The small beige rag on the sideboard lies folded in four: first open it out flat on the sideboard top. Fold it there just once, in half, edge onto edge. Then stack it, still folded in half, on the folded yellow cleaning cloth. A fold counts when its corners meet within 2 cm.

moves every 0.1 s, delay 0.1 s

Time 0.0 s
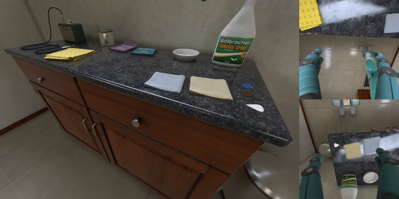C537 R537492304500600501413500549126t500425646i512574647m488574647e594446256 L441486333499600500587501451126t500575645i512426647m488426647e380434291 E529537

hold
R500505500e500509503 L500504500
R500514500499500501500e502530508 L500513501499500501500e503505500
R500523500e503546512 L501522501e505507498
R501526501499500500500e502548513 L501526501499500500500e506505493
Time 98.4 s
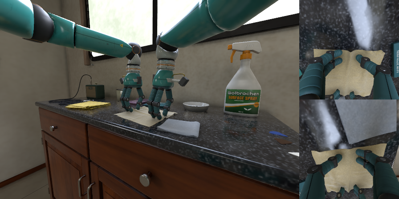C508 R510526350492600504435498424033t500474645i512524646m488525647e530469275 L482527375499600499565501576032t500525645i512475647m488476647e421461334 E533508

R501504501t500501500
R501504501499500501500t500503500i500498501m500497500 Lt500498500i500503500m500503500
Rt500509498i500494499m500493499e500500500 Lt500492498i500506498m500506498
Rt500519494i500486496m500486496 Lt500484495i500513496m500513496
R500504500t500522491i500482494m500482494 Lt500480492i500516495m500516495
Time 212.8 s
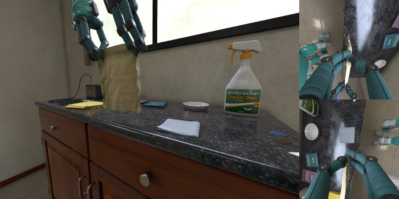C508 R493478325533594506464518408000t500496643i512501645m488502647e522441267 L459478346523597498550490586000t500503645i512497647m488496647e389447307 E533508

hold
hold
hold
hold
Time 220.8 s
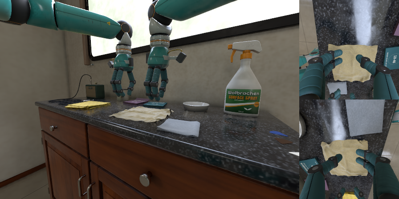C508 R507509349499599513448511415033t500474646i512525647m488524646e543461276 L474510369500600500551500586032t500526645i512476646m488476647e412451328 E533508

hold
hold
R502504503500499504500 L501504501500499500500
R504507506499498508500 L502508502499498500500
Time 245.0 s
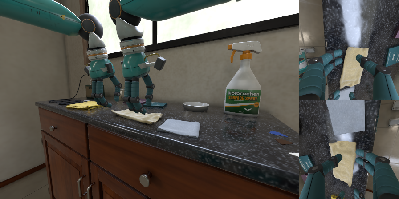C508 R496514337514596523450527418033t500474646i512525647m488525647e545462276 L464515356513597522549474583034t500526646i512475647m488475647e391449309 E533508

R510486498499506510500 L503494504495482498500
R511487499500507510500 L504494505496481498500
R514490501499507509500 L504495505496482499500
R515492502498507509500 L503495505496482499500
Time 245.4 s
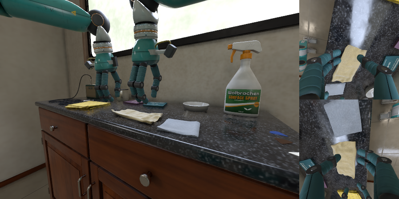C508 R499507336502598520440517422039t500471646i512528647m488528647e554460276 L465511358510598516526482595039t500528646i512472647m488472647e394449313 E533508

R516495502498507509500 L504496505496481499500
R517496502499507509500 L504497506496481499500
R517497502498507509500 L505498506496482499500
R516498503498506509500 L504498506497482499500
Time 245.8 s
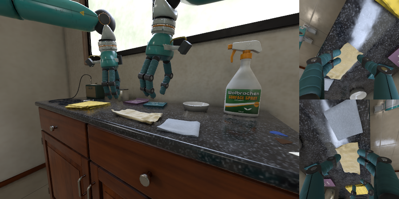C508 R506505337490598518430506429040t500471646i512528647m488528647e563462275 L467510360507599512499488599039t500528646i512472647m488472647e397450317 E533508

R510500502499504506500 L504499506497482499500e509498507
L505500506497482499500
L505500507497482500500
L504502506496481500500
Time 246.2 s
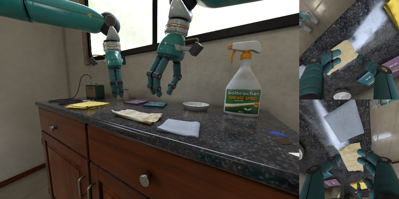C508 R510504338483597517426499433040t500471646i512528647m488528647e569464274 L469509363506599509471493595039t500528646i512472647m488472647e401450320 E533508

L505502506497481500500
L504502506497482500500
L504503506497482501500
L504503506497481501500
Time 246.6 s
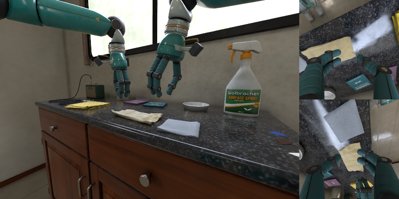C508 R510505338483597517426499433040t500471646i512528647m488528647e569464274 L471510365504600505445497584039t500528646i512472647m488472647e405451323 E533508

L504503506498481501500
L504503506498482501500
L504504505498482501500e509499505
L504504505498483501500e508498504
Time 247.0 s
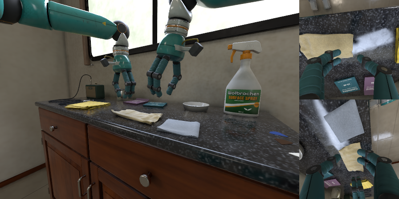C508 R510505338483597517426499433040t500471646i512528647m488528647e569464274 L472511368501600502424499565039t500528646i512472647m488472647e409452327 E533508

L503502503499489500500
hold
hold
hold
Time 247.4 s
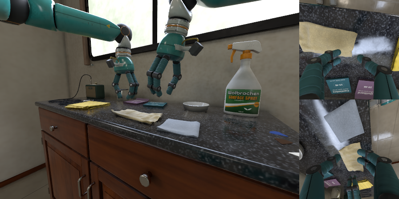C508 R510504338483597517426499433040t500471646i512528647m488528647e569464274 L473512369500600500414500551039t500528646i512472647m488472647e411452328 E533508

R499501505504498505500
R497502510509496511500
R497503512510496514500
R497504512510496514500
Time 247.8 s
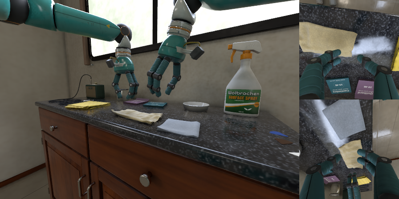C508 R510505340475594523428497431040t500471646i512528647m488528647e573467273 L473512369500600500414500551039t500528646i512472647m488472647e411451328 E533508

R496504512511496513500
R497506511512496513500
R497507510512496513500e517524491
R498508511512497513500
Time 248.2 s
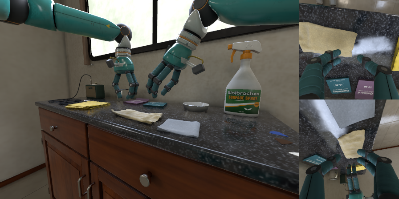C508 R508507346455582535433495426040t500471646i512528647m488528647e580477270 L473512369500600500414500551039t500528646i512472647m488472647e411451328 E533508

R498508511512497513500
R498509510512497513500
R498510509512497512500
R498510509512497512500
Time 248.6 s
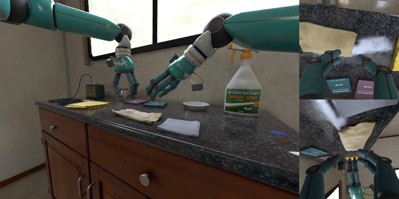C508 R506510351439565546438497422040t500471646i512528647m488528647e585489266 L473512369500600501414500551039t500528646i512472647m488472647e411451328 E533508

R497511509512498513500
R498511509512498512500
R499507505508499507500
R500502502
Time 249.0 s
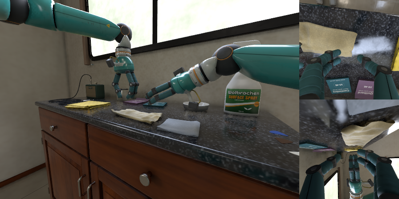C508 R505514355427544553441500419040t500471646i512528647m488528647e584503261 L473512369500600501414500551039t500528646i512472647m488472647e411451328 E533508

hold
hold
R502495495496500494500t500501500i500499500m500499500 L500500500500522500500
R503489490492500488500t500506499i500496499m500496499 L500500500500545500500
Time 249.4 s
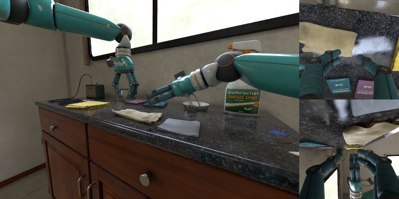C508 R505514355426541554441501419040t500471646i512528647m488528647e584505260 L473512369500600501414500551039t500528646i512472647m488472647e411451328 E533508

R504487488490500486500t500503500i500497500m500498500 L500500500500552500500
R504489488490500486500t500506498i500495499m500495499 L500500500500553500500
R504489488490500487500t500499500i500500501m500500501 L500500501500553500500e501498500
R503489487490500487500i500501500 L500501500500553501500
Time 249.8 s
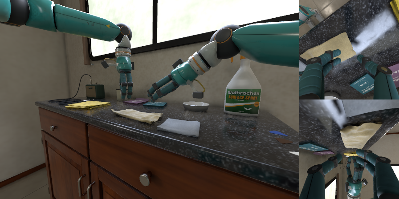C508 R507510350436561547441502419032t500475645i512524646m488525646e587492264 L473512369500600500470500595039t500528646i512472647m488472647e411452328 E533508

R503490486490499486500m500501500 L500500500501553500500
R503491486490499486500 L500500500500553500500
R502492487490500486500 L500499500500553500500
R502493486490500486500e487470508 L500500500500553500500
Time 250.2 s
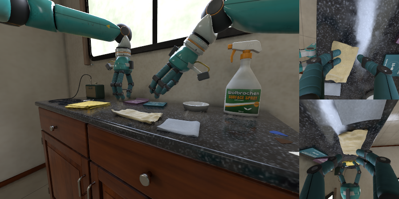C508 R509506344450578537442501419034t500474645i512525646m488525646e584480268 L473512369500600500548500588039t500528646i512472647m488472647e411453328 E533508

R502493485490500486500 L500500500500553500500
R502494485490500486500 L500500500500553500500
R501496485490500486500 L500501499500553500500
R501496485490500486500 L502500500499550500500e503498501
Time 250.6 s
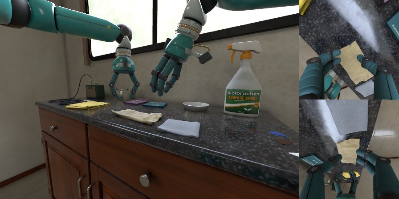C508 R510503337468592524442501419034t500474645i512525646m488525646e578468271 L473512369500600500596500527039t500528646i512472647m488472647e411454328 E533508

R501496485491500486500 L510501501494534501500
R501497486491500488500 L519500502488516503500
R501499492494500492500 L524502502485507505500
R501500497 L525503501485505505500
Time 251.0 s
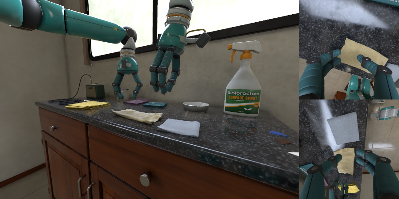C508 R511502330487599511442501418034t500474645i512525646m488525646e570461273 L477512370497599490597501475039t500528646i512472647m488472647e419454332 E533508

L524504500485506505500
L523505500485506504500
L522508500485505504500
L521509499485505504500e550512504
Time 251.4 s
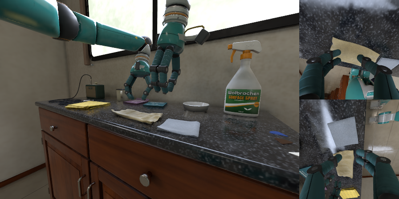C508 R511502329490599509442501418034t500474645i512525646m488525646e569460273 L488514369488594468594501466039t500528646i512472647m488472647e439459339 E533508

L519509498486505503500e550510501
L516510497487504502500e548507497
L513508499491503502500e545502494
L508502501496502501500e528499494
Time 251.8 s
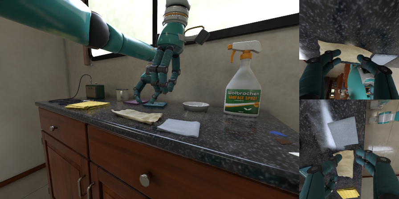C508 R511502330490599509442501418034t500474645i512525646m488525646e569460273 L496518368481584449592497460039t500528646i512472647m488472647e461464339 E533508

hold
R499500500
hold
L500500501
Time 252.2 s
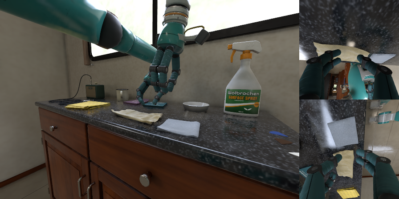C508 R511502330490599509442501418034t500474645i512525646m488525646e569460273 L498518368479582446591496459039t500528646i512472647m488472647e468464338 E533508

Lt500499500i500501500m500501500
L496499500503496501500t500495500i500505500m500505500
L491497499507490504500
L487494498509487505500t500499500i500501500m500501500
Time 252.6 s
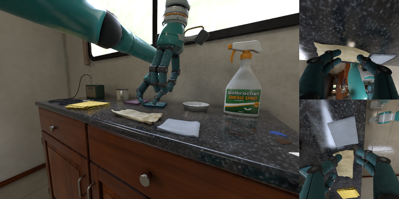C508 R511502330490599509442501418034t500474645i512525646m488525646e568460273 L497518368480583447592498461036t500527646i512473647m488473647e466463338 E533508

L486494497510486505500t500492498i500506499m500506499
L486494497510485505500t500499500i500501500m500501500
L486495497509485505500t500494498i500505499m500505499
L486496497509485504500t500502500i500500501m500500501
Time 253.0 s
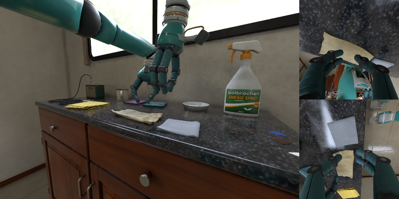C508 R511502330490599509442501418034t500474645i512525646m488525646e569460273 L491516367483588456598510481025t500521645i512478646m488478646e451455339 E533508

L486496497509485504500i500499500
L486496497509485503500t500503501i500499500m500499500
L487496496509484503500
R497503502 L487497496508484503500
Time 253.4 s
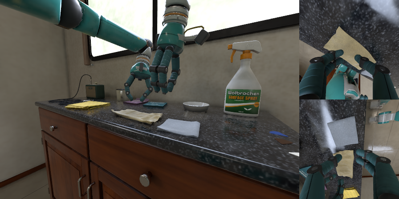C508 R511502330490599509442501418034t500474645i512525646m488525646e569460273 L485515366487593466599516506027t500522645i512478647m488478647e438450337 E533508

R492507504499500498500 L486497496508484502500
R488510505498500497500 L485498496508484502500
R487510506498500497500 L485499495508484502500
R488510506499500498500 L487499494508484501500e477492489
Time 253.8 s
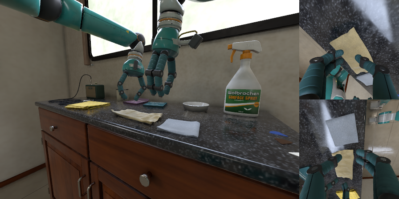C508 R508504331492599507442501418034t500474645i512525646m488525646e564461275 L479513364491596475593517532027t500523645i512479646m488479646e427447333 E533508

R488510506499500498500 L487499494508484500500e476494488
R488511506499500497500 L487500494508484500500
R487511506499500497500 L486502494507484500500
R488510506499500497500 L487502493507484500500
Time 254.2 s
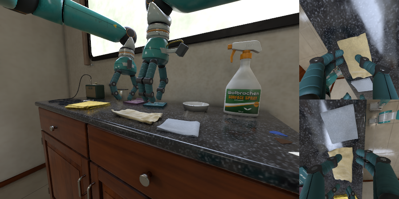C508 R503509334496600505442501418034t500474645i512525646m488525646e554462276 L474513362495599486582512555027t500523645i512479646m488478646e416445328 E533508

R488510506498500497500 L488503492507484499500
R488510506 L489505492507483498500
R487510506499500498500 L489506492507483498500
R491514505500500498500 L492512494505488499500
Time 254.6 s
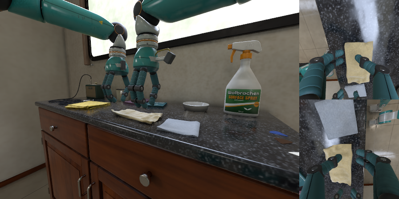C508 R497513336499600502443501418034t500474645i512525646m488525646e543463276 L468515359499600496566504575027t500523645i512479646m488478646e406446323 E533508

R496521502501500498500 L496521497503495499500
R500523500 L499523499
R500519500 L501519500
R500514500501500500500 L501514500
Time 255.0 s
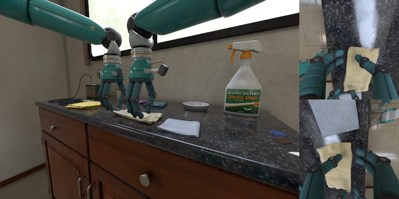C508 R495522337502600502443503418034t500474645i512525646m488525646e538467276 L466522357500600501557499582027t500523645i512479646m488478646e402448321 E533508

R499510500 L500510500
R500505500 L500506500
R500503500
Rm500501501
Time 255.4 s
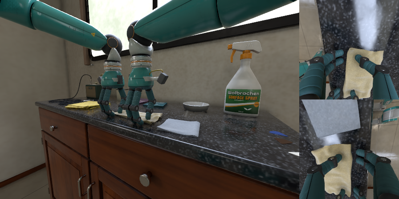C508 R495526337502600503443503418034t500474645i512525646m488524646e538470276 L466527357501600501557499582027t500523645i512479646m488479646e403449322 E533508

hold
Ri500501501 Li500499501m500499501
R501503501499500500500m500502501
R501503501498500500500m500501501
Rt500502499i500499500m500499500
R500502499499500500500t500509498i500494499m500494499
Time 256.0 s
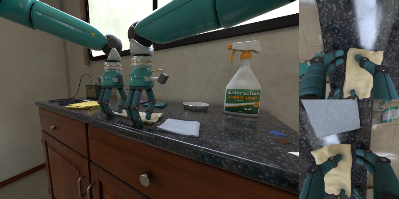C508 R495526337501600501443502418034t500474645i512525646m488524646e537470276 L467527357501600501557499582027t500523645i512479646m488479646e403449322 E533508

R499502498t500516495i500488497m500488497
R499502498t500523491i500482494m500481494
R498501499t500517493i500485495m500485495 Li500498501
R498500499500500501500t500515493i500486495m500486495e501496501 Lm500498501
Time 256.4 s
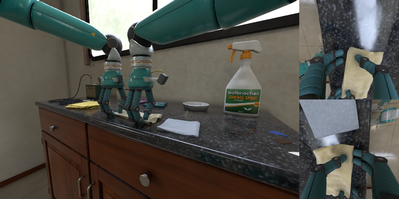C508 R495526336501600500443501418006t500490640i512514643m488513643e537470276 L467526357500600501557499582027t500523645i512479647m488479646e403449322 E533508

R498500498t500505499i500494499m500494499
Rt500500502i500499501m500498501
Rt500497504i500501502m500501502 L499503500
Rt500495504i500502502m500502502
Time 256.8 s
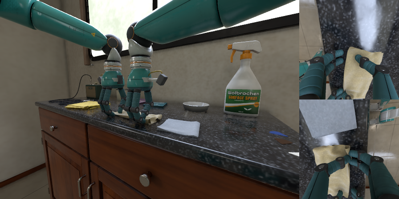C508 R494526336500600500443500418000t500496639i512508642m488507643e538469276 L467527357500600501557499582027t500523645i512478647m488478647e403449322 E533508

Ri500502502
Rt500496503i500502502m500502502
Rt500496502i500502501m500502501 Li500498500
Rt500496502i500502501m500502501
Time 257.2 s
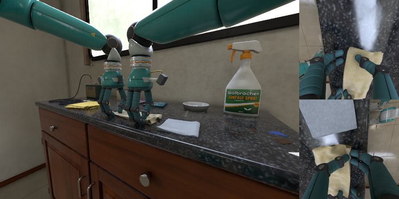C508 R494526336500600500443500418000t500492643i512510645m488509645e538469276 L467527357501600501557499582027t500523645i512478647m488478647e403449322 E533508

Li500499500m500500501
Rt500504499i500496499m500496499 L500503501t500498500i500502500m500502500
Rt500513494i500488496m500488496 Lt500490497i500508498m500508498
Rt500522487i500482491m500482491 L501503502t500483494i500514496m500513496
Rt500519489i500484492m500483492 Lt500477489i500519493m500520493
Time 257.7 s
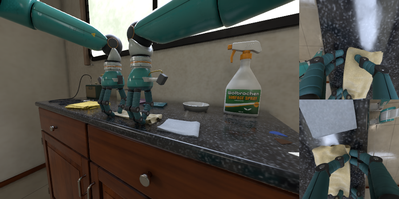C508 R494526336500600500443500418000t500495642i512507644m488506644e538469276 L467527357501600501557499582023t500520645i512480646m488480646e403449322 E533508

L501501502t500480490i500517493m500518493
Ri500485493 L501500502t500486494i500513495m500514495
Rt500518489 L502500502i500512496
L501500502t500488494m500512495
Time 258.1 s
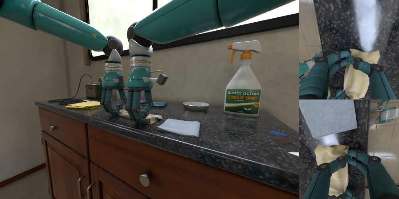C508 R494526336500600500443500418000t500496641i512505644m488505644e538469276 L467527358501600501557499582000t500503638i512493642m488493642e404449322 E533508

L501500502t500487493i500514494m500514494
L501500502t500486493
Li500514494m500514494
hold
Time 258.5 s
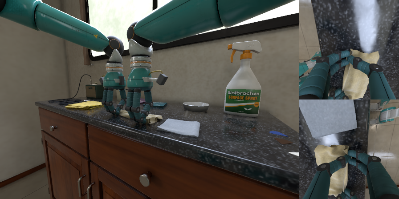C508 R494526336500600500443500418000t500496642i512505644m488505644e538469276 L468527359501600501557499582000t500503640i512494643m488494643e405449323 E533508

L500500500t500485492i500515493m500515493
Lm500516493
R501498501 L500498500i500516492
R501494501 L500494500t500484491
R501489502 L500489501m500516492
